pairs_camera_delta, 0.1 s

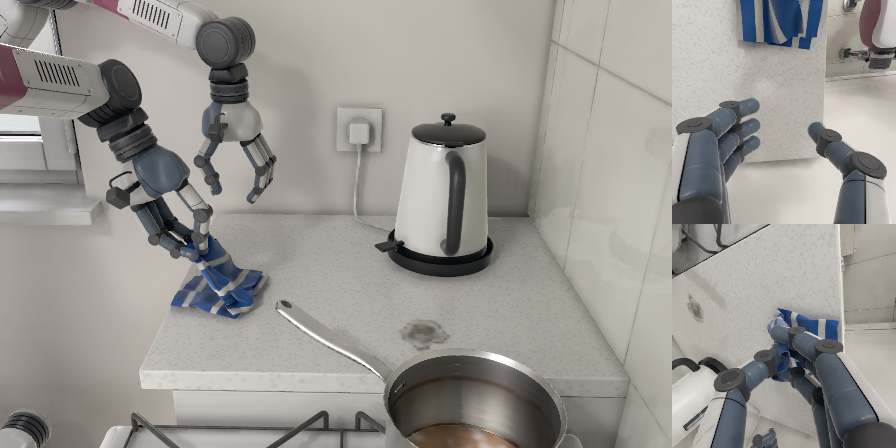R -200 29 899, 43 85 31, -88 33 33, 0, tips 0 -7 146, 23 -4 145, 0 10 149, -23 -5 145. L -166 -61 1059, 0 91 41, -98 -8 18, 50, tips 0 35 145, 23 -33 146, 0 -33 147, -23 -33 146. Camera 1416, 0 -91 -41

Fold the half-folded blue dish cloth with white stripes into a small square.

R: position x=+21 y=-8 z=-9 rotation rx=+0.5 ry=+0.4 rz=+4.6 thumb thumb_x=+0 thumb_y=+11 thumb_z=-5 index index_x=+0 index_y=+0 index_z=+0 middle middle_x=+0 middle_y=-11 middle_z=-4 ring ring_x=+0 ring_y=-1 ring_z=+0 | L: position x=+0 y=+0 z=+0 grip=+1 thumb thumb_x=+0 thumb_y=+1 thumb_z=+0 index index_x=+0 index_y=+0 index_z=+0 middle middle_x=+0 middle_y=+0 middle_z=+0 ring ring_x=+0 ring_y=+0 ring_z=+0
